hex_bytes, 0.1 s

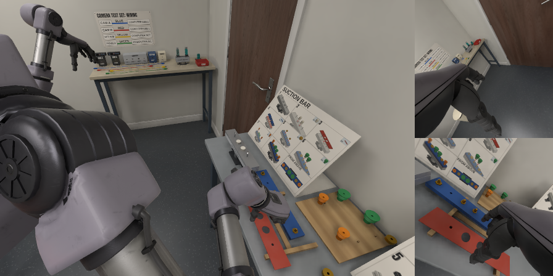R 189 560 323, 0 100 0, 98 0 22, 59, tips 14 2 126, 25 95 127, 5 59 111, -11 41 66, -27 38 59. L -555 277 896, 0 100 0, -35 0 -94, 96, tips 15 12 123, 26 -105 124, 5 -106 125, -16 -106 122, -40 -102 103. Base. Camera 623, 0 62 79, 100 -1 0

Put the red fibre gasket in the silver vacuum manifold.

8008008008008008000118008008008008008008008317FF800800800800800800800800800800800800000800800800800800800800800800800800800800800800800800800
